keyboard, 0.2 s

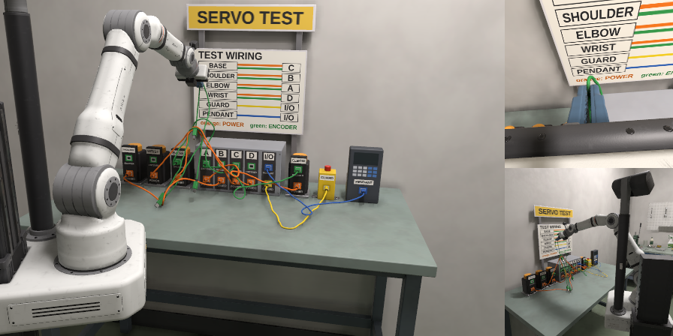R -198 137 1649, 15 47 87, 99 0 -17, 4. Base. Camera 557, 1 27 96, 100 -2 0

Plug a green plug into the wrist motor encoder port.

> r1 w1 z2
